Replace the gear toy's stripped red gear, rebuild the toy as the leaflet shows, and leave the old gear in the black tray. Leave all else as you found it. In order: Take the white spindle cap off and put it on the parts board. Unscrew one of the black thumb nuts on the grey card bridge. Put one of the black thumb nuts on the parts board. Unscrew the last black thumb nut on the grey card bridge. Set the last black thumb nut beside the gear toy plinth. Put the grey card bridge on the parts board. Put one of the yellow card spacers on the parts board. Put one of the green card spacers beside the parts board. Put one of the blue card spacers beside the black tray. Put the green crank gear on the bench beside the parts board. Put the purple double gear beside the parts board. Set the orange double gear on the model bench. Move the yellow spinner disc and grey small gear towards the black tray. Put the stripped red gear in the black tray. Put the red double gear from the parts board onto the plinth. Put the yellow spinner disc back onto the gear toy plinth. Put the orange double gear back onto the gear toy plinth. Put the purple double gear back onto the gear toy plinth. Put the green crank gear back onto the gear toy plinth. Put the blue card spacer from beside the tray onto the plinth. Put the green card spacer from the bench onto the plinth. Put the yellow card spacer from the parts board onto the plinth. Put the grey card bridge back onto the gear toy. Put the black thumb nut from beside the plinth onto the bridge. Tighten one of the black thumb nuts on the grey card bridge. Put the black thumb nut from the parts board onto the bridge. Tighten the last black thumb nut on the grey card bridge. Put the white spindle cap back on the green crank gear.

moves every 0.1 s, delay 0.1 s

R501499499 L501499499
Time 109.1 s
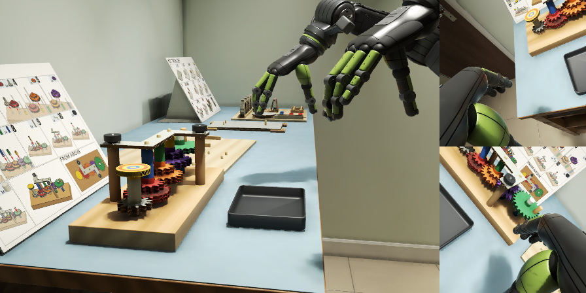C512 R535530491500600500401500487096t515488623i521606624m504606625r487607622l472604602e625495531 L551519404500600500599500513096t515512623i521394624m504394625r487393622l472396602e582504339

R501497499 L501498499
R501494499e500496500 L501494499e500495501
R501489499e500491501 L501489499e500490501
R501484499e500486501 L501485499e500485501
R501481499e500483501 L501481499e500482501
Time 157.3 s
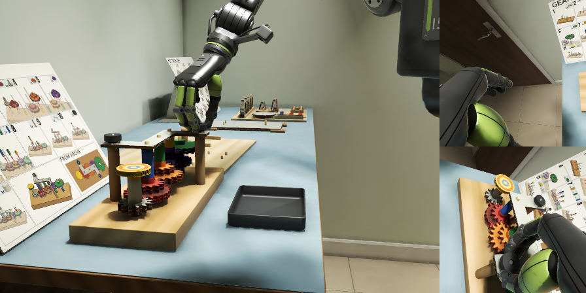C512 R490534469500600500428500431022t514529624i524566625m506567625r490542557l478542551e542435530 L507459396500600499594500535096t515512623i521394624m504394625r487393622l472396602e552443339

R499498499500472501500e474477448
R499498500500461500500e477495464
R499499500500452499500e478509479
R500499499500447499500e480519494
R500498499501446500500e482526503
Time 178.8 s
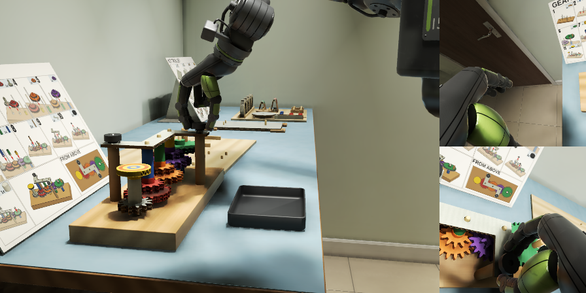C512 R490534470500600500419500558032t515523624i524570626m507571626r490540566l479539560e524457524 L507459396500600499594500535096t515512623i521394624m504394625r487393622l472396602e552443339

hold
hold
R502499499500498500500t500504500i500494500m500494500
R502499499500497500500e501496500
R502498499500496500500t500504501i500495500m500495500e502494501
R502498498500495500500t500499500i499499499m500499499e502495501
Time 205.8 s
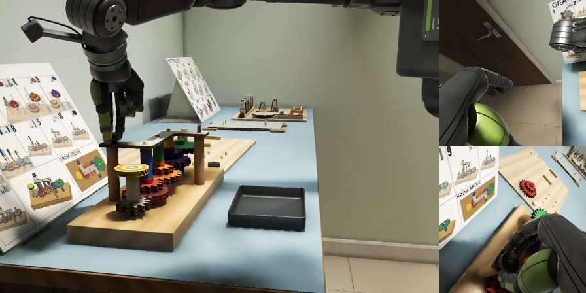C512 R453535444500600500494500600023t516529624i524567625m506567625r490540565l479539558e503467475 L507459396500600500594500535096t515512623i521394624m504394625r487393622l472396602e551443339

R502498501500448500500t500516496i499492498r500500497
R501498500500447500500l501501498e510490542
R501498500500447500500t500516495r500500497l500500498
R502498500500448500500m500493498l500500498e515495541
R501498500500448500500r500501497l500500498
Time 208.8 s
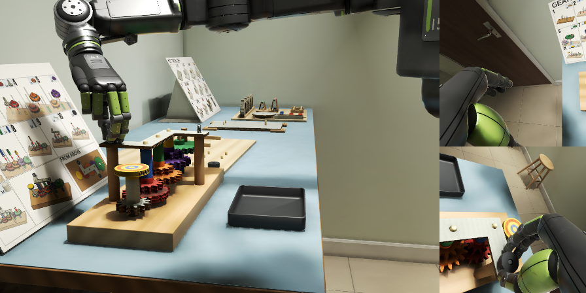C512 R453535444500600498558498419022t516529624i524566625m507566625r490543556l478542551e504478486 L508458396500600499594500535096t515512623i521394624m504394625r487393622l472396602e551443339

hold
R502499499502502500500t499508498i499496499m500497499
R503499499502503500500t501500500i500499500m500499500
R503499499501504501500t500498500i500502500m500502500
R503499500501507501500t500497500i500505500m500504500
R503499500501523500500i500504500m500504500
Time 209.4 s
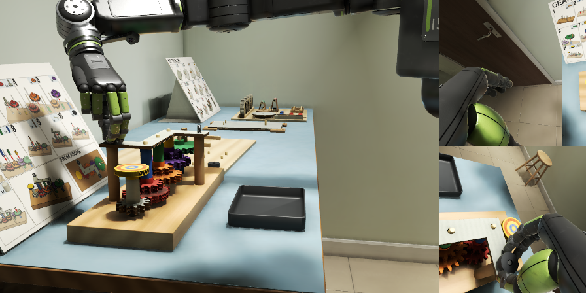C512 R453535444500600499555499416025t516526624i524566625m507566625r490543556l478542551e505478488 L507459396500600499594500535096t515512623i521394624m504394625r487393622l472396602e551443339

R502499500501540500500i500502500m500502500
R503499501500548500500e521496552
R503499501499550500500
R502498499499546501500t500499500r500499502l500499503e516485532
R502498498500539501500t499499500m500501500r500498506
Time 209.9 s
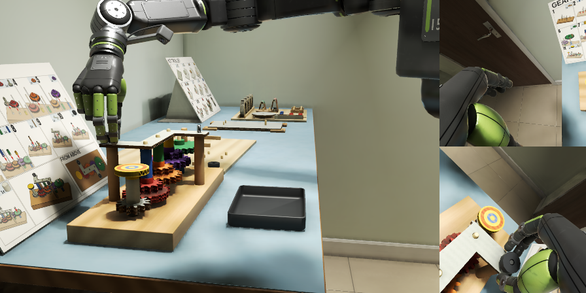C512 R453535444500600501488501401030t516525624i524570625m507570625r490543556l478542551e513477511 L508458397500600499594500535096t515512623i521394624m504394625r487393622l472396602e551443339

R502499498500535500500i500501500r500499505l501498506
R502499499500534500500t499499500l501499503
R502498499500533501500r500500502l500500503
R502498499499532501500r500500502l500500502e499489498
R502498499499534500500r500500502
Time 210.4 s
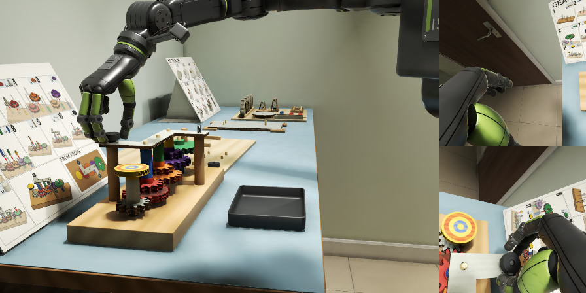C512 R453535444500600501428501430032t515523624i524571625m507571625r490541562l478540557e518470518 L507459396500600499594500535096t515512623i521394624m504394625r487393622l472396602e551443339

R501498499500537500500r500500502
R500498499500540500500l501500501
R500498499500545500500
R501498499500550500500r500499501e481501466
R501499499501553500500l500499501
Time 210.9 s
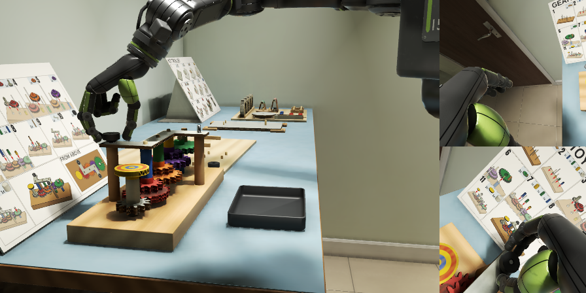C512 R453535444500600500400500505033t515523624i524571625m507571625r490541565l479540559e512468508 L508458396500600499594500535096t515512623i521394624m504394625r487393622l472396602e551443339

R500499499501554500500e481502454
R501500499501554500500
R501499499501554500500
R502499499500554499500e490509452
R503499500500553499500
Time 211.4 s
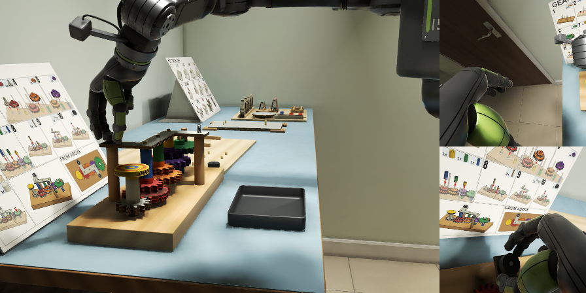C512 R452535444499600500452500587033t515523624i524571625m507571625r490540566l478539560e504471484 L507458396500600499594500535096t515512623i521394624m504394625r487393622l472396602e551443340

R503499500501552499500e496505452
R502499499500551499500
R502498498500537500500
R503500499501516500500
hold
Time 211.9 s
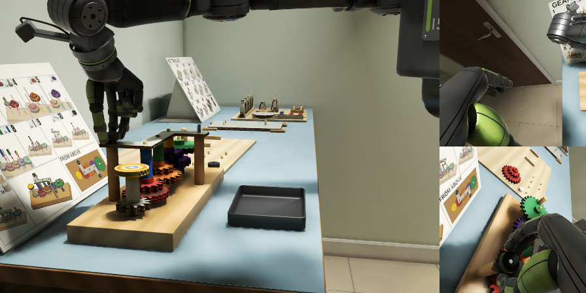C512 R453535444501600500530500595033t515523624i524571625m507571625r490540566l478539560e503474467 L507459396500600499594500535096t515512623i521394624m504394625r487393622l472396602e551443340

R502499501
R502499501
hold
Rt500505500i500496500m500496500
R501498500500499500500
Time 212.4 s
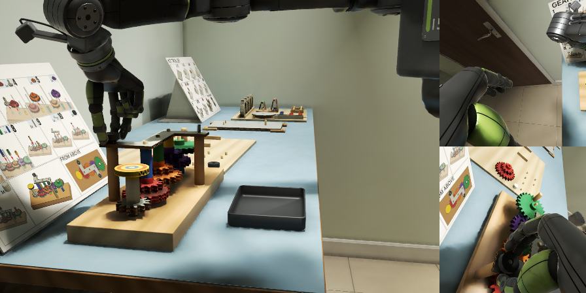C512 R453535444500600501533499594033t515523624i524571625m507571625r490540566l478539560e503475466 L508458396500600499594500535096t515512623i521394624m504394625r487393622l472396602e551443340

R501498500499497500500i500495500m500496500
R502499500499496500500t500499500i499500500m499500500
R502499499500492500500t500505498i499498499m500498499r500500499l500501499
R502499499500475501500t501511497i499496499m500496498r500500497l501500497e498492516
R503498500500457501500i500495499m500495499l501501497
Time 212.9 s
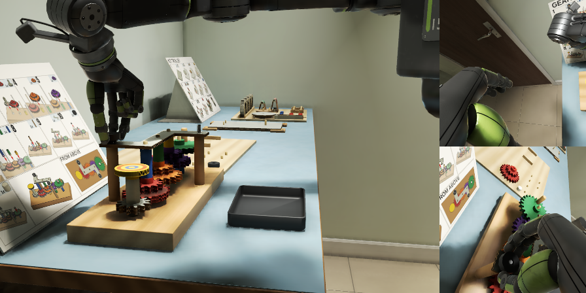C512 R453535444501600500526500597025t515527624i523567625m506567625r490540566l478539559e503474468 L508458396500600499594500535096t515512623i521394624m504394625r487393622l472396602e551443340

R503498501500449500500i500494499m500495499r500500497
R502498501500448500500t500511497i499494498m500494498r500500497l501501498e504487538
R502498501500448500500t500513497i499493498l500500498
R501498501500448500500t500514496r500500497l500500498
R501498500500447500500t500515496i499493498m500494498l500500498
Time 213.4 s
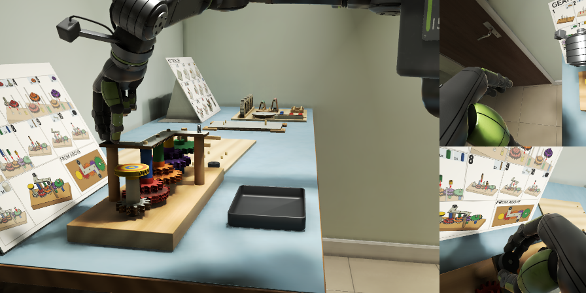C512 R453535445500600500439500579022t516529624i523566625m506566624r490540561l479540555e505467490 L508458396500600499594500535096t515512623i521394624m504394625r487393622l472396602e551443339

R502497500500447500500r500501497l500501498e516496542
R501498500500447500500
R501498499500449500500t499514496i499492498r500501498l500501498
R501498499499455500500e515497525
R501498499499460500500
